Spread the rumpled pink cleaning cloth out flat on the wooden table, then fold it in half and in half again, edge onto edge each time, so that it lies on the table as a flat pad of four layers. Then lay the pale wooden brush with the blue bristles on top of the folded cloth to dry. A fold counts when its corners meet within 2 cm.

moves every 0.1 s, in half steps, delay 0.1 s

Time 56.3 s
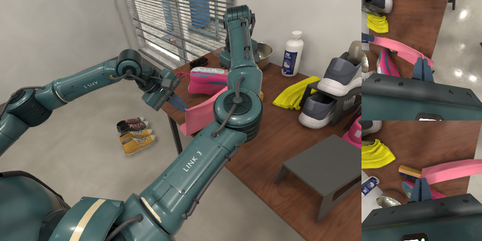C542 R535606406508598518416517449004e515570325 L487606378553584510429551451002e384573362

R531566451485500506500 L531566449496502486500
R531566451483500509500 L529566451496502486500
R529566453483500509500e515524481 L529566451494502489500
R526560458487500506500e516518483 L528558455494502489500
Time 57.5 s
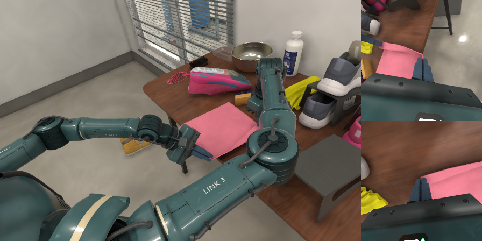C542 R549639383500600500415500448004e528584311 L502638354572569496440560446002e387597362

R511528480 L511524480495502491500
R506516489 L508514489
L503504495
hold
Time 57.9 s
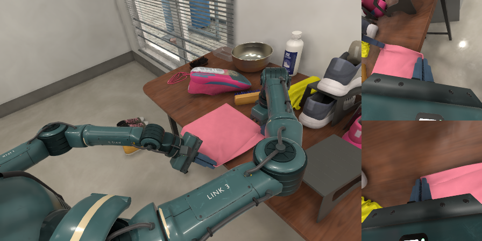C542 R551644379500600500415500448004e530586307 L504642350576565493443561445002e387603361

hold
R500500500
hold
hold
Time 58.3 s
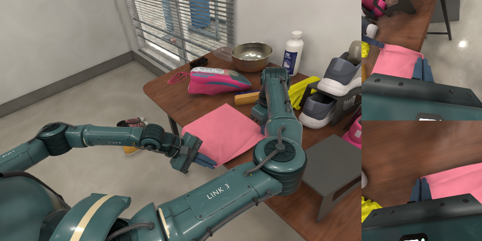C542 R551644379500600500415500448004e530586307 L504642350576565493443561445002e387603360

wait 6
R502500502500500500506 L498500498500500500515
R505500503500500500514 L496500499498500500517
R507500507 L491498497
R511500508500500500508 L489498494500502500511
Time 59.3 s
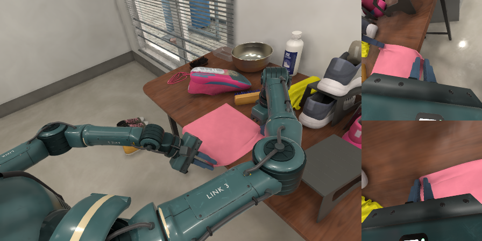C542 R552644380500600500415500448014e529586308 L503642350576565493442561445015e386603361

R511498508 L481494493
R511494508500500500508 L475490494
R507484507 L473482496506502501500
R501474504500500500515 L474476502513508504500
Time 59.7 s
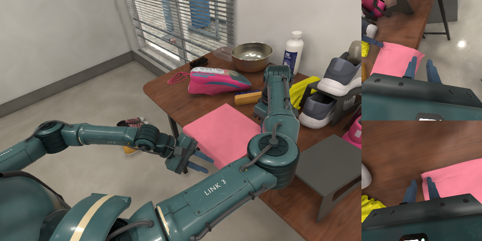C542 R554643381500600500415499448030e528586311 L499640349576565492442561446026e383602363

R488466502500502500500 L471472509519514505500
R476466500500502500525 L470470517525516506505
R459476498500504500500e509486478 L473478524528516508500
R443492497500506500527e511488480 L480486529526516508500e491474507
